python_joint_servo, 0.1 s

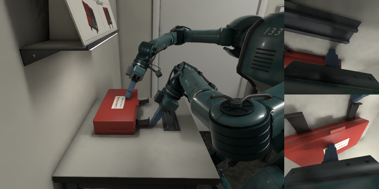R joints 88 38 -94 97 -101 51 -123, 555 -67 73, 39 42 -82, -18 91 38, 0. L joints 74 26 -88 115 46 -91 88, 450 47 20, 47 0 -88, 0 100 1, 0. Torso joints 308. Base. Camera 479 593 378, 2 -91 -42, -100 -2 -1
right.servo_j([1.530, 0.656, -1.644, 1.692, -1.768, 0.885, -2.139])
right.gripper.move(0.000)
left.servo_j([1.286, 0.449, -1.544, 2.002, 0.806, -1.580, 1.536])
left.gripper.move(0.000)
torso.move(0.308)
base.move(0.000, 0.000, 0.000)

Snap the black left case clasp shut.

right.servo_j([1.519, 0.648, -1.651, 1.679, -1.769, 0.881, -2.143])
right.gripper.move(0.004)
left.servo_j([1.287, 0.449, -1.541, 1.996, 0.810, -1.577, 1.530])
left.gripper.move(0.004)
